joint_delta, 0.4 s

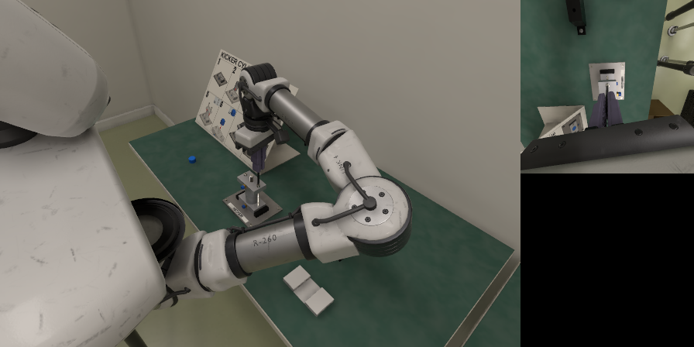R joints 41 113 -69 123 -60 94 161, 558 164 177, 0 0 -100, -96 -27 0, 5. Torso joints 578. Base. Camera 231 -327 669, 42 62 -66, 83 -55 1

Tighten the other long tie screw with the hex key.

R487468514499483529330496 B500500500
